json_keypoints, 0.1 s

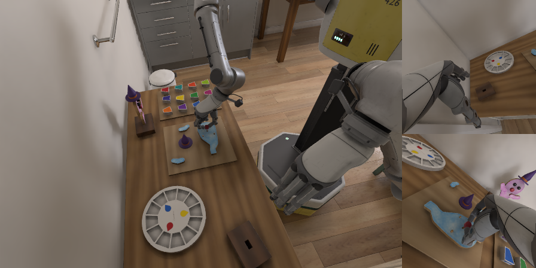R 604 -186 44, 0 1 -100, 96 -29 0, 5, tips 17 36 122, 19 67 123, 7 48 69, -11 46 62. L 631 239 278, 0 0 -100, -100 0 0, 104, tips 9 10 133, 25 -112 135, 6 -113 135, -11 -113 131. Camera 886 307 689, -29 -57 -77, -85 52 -7
{"right": {"points": [604.0, -186.7, 163.7, 592.3, -182.4, 43.7, 616.4, -189.6, 43.7], "thumb": [17.3, 36.3, 122.2], "index": [18.7, 67.1, 123.3], "middle": [6.7, 48.3, 69.2], "ring": [-10.8, 46.3, 61.9]}, "left": {"points": [631.3, 238.5, 397.5, 569.3, 238.6, 277.7, 693.0, 238.6, 277.4], "thumb": [8.8, 9.9, 133.1], "index": [24.9, -112.5, 134.8], "middle": [6.5, -112.6, 135.3], "ring": [-11.4, -113.3, 131.3]}}

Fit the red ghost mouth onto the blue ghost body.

{"right": {"points": [603.4, -185.9, 161.8, 594.1, -182.5, 41.8, 613.3, -188.2, 41.8], "thumb": [17.1, 40.4, 120.8], "index": [19.2, 62.5, 121.9], "middle": [6.7, 48.3, 69.1], "ring": [-10.8, 46.4, 61.9]}, "left": {"points": [631.0, 238.4, 397.6, 569.1, 238.5, 277.7, 692.8, 238.5, 277.6]}}
